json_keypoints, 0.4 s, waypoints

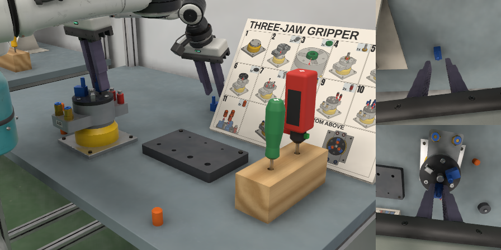R 353 88 143, 13 3 -99, -24 97 0, 17. L 693 113 59, 36 16 -92, -41 91 0, 33. Base. Camera 53 -853 414, 46 81 -37, 86 -50 -3
{"right": {"points": [336.5, 84.6, 262.2, 357.3, 70.2, 143.3, 348.2, 106.5, 143.3]}, "left": {"points": [649.8, 93.5, 169.5, 682.2, 137.0, 59.2, 704.0, 88.4, 59.3]}, "base": [0.0, 0.0, 0.000]}

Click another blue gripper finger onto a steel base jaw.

{"right": {"points": [337.0, 85.2, 258.5, 355.6, 79.3, 139.7, 350.8, 98.7, 139.6]}, "base": [-0.1, 0.0, 0.000]}
